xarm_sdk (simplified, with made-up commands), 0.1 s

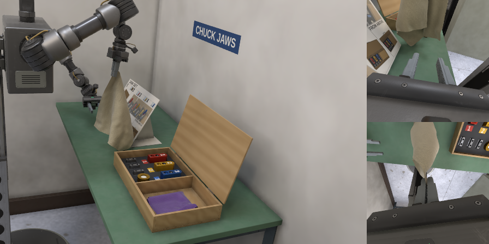R 434 -26 410, -16 -6 -99, 34 -94 0, 2. L 411 204 136, 0 -97 -23, -100 1 -1, 40. Base. Camera -77 -1770 880, 44 83 -35, 90 -43 12
right.set_servo_cartesian([433.9, -26.4, 410.1, -180.0, 9.7, 19.9])
right.set_gripper_position(14)
left.set_servo_cartesian([410.7, 204.4, 136.2, -176.6, -76.8, -93.6])
left.set_gripper_position(312)
base.move(0.0, 0.0, 0.0)

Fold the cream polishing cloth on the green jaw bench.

right.set_servo_cartesian([434.2, -26.2, 405.4, -179.9, 9.7, 19.9])
right.set_gripper_position(1)
left.set_servo_cartesian([411.0, 204.5, 136.1, -176.7, -76.8, -93.6])
